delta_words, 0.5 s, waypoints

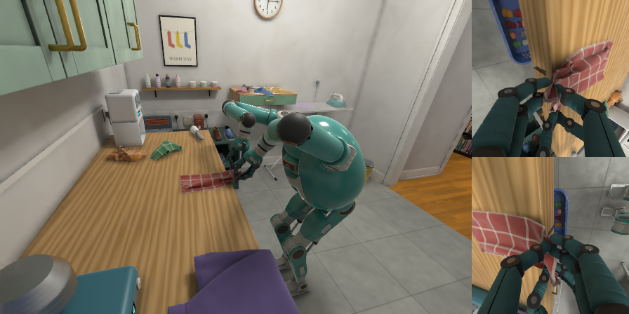R 8 505 916, -25 95 -20, 92 30 27, 0, tips 0 -7 145, 12 7 147, -12 4 147. L 26 516 849, -57 82 1, -82 -57 -7, 0, tips 0 12 144, 12 -9 145, -12 -1 147. Base. Camera 1433, 1 44 90, 100 -3 0

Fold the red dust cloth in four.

R right 30 up 21 away 10 tipnear 2 ccw 4 tipleft 5t500510496i500492497m500490496 L right 27 up 28 away 7 tipaway 3 tipright 6t500493498i500500500m500507496 B500500500
